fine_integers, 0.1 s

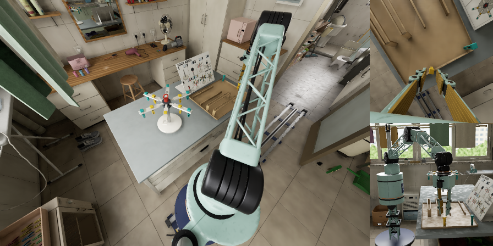R 531 -928 959, 0 0 -100, 80 -59 0, 34. Base. Camera 39 163 1643, 48 -38 -79, -62 -78 0
53123,-92820,95890,28040,14154,63,3384,0,0,0

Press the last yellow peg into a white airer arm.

53202,-92883,95189,28028,14143,61,3385,0,8,2
